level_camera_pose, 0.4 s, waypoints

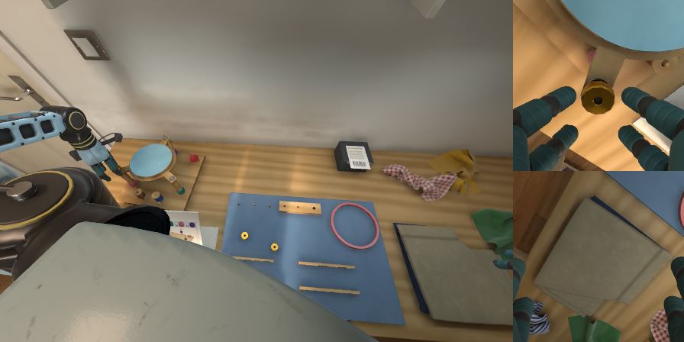R 542 427 6, 0 100 0, -52 0 85, 112, tips 19 -66 131, 19 66 131, -19 66 131, -19 -66 131. L -505 566 365, -6 100 -6, 63 -1 -77, 35, tips 19 26 131, 19 -25 131, -19 -25 131, -19 25 131. Base. Head 29 57. Camera 710, 0 84 54, 100 0 0
R636607251500600500448500585112t500500500i500500500m500500500r500500500 L374642341494600494563499423035t500500500i500500500m500500500r500500500 B500500500 E500500

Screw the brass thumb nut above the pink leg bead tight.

R636607251500600501448499585112 L376642339499600491598499478035 E500499
